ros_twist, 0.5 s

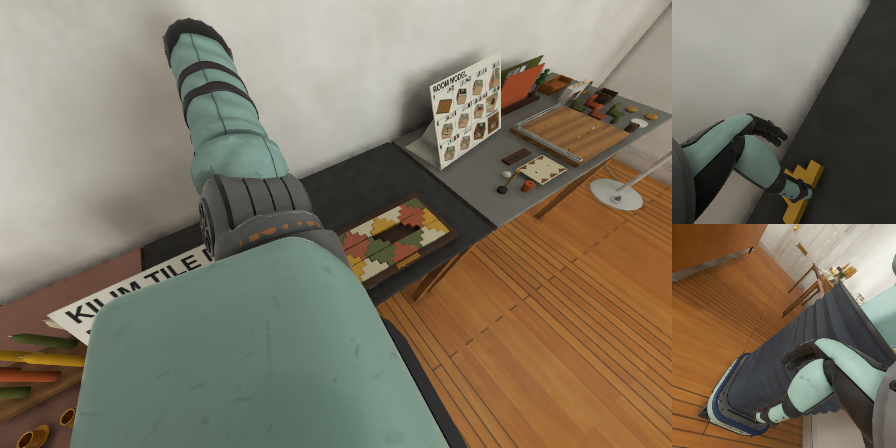R 253 -232 65, 0 0 -100, -98 22 0, 65, tips 13 1 105, 18 78 105, 3 78 105. L -44 658 61, 1 0 -100, -25 -97 0, 66, tips 13 0 105, 18 -78 106, 4 -78 105. Base. Head 66 54. Camera 49 68 634, 19 54 -82, 91 -41 -5

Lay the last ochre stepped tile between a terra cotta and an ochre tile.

right_twist: {linear: {x: 0.000, y: 0.000, z: 0.000}, angular: {x: 0.00, y: 0.00, z: 0.00}}
right_gripper: {position: 0.064}
right_thumb: {thumb_x: 0.000, thumb_y: 0.000, thumb_z: 0.000}
right_index: {index_x: 0.000, index_y: 0.000, index_z: 0.000}
right_middle: {middle_x: 0.000, middle_y: 0.000, middle_z: 0.000}
left_twist: {linear: {x: -0.062, y: 0.015, z: -0.025}, angular: {x: 0.01, y: 0.00, z: 0.68}}
left_gripper: {position: 0.066}
left_thumb: {thumb_x: 0.000, thumb_y: 0.000, thumb_z: 0.000}
left_index: {index_x: 0.000, index_y: 0.000, index_z: 0.000}
left_middle: {middle_x: 0.000, middle_y: 0.000, middle_z: 0.000}
cmd_vel: {linear: {x: 0.000, y: 0.000}, angular: {z: 0.000}}
head: {pan: 0.00, tilt: 0.00}
